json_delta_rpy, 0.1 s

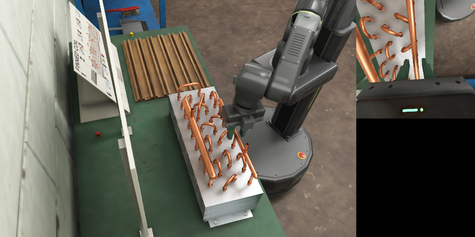R 576 201 185, 2 -1 -100, -94 35 -2, 30. Base. Camera 1034 532 926, -37 -50 -78, -81 58 1

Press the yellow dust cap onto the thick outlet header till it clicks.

{"arm": {"position": {"x": -0.7, "y": -0.5, "z": 6.9}}}
